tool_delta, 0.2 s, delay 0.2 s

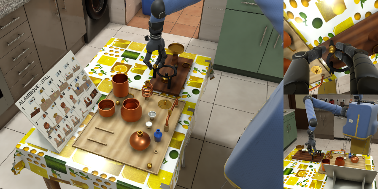R 77 935 1278, 0 100 -1, 82 0 58, 28, tips 0 -26 177, 15 24 178, -15 24 178. Base. Camera 1046, 0 67 74, 100 0 0

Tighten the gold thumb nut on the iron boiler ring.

R500500499500501500490t500506500i500494500m500496501 B500500500
